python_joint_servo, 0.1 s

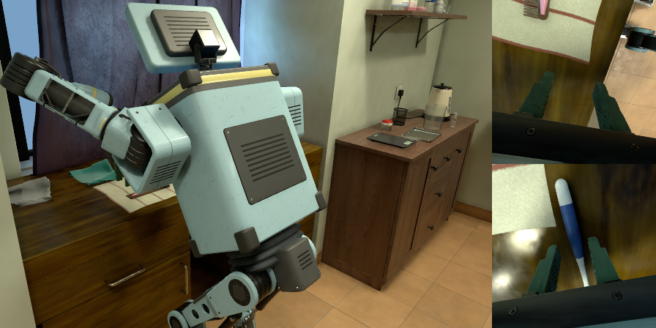R joints 111 18 -92 58 85 -81 -56, 643 -153 785, 0 0 -100, 99 11 0, 36. L joints 154 33 -129 132 100 -58 -4, 373 154 874, 1 1 -100, -100 2 -1, 50. Torso joints 364. Base. Camera -731 745 1399, 63 -69 -36, -73 -69 4
right.servo_j([1.938, 0.319, -1.609, 1.018, 1.488, -1.418, -0.974])
right.gripper.move(0.036)
left.servo_j([2.685, 0.573, -2.260, 2.304, 1.738, -1.015, -0.075])
left.gripper.move(0.050)
torso.move(0.364)
base.move(0.000, 0.000, 0.000)

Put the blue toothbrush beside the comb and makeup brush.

right.servo_j([1.920, 0.312, -1.611, 1.003, 1.477, -1.401, -0.986])
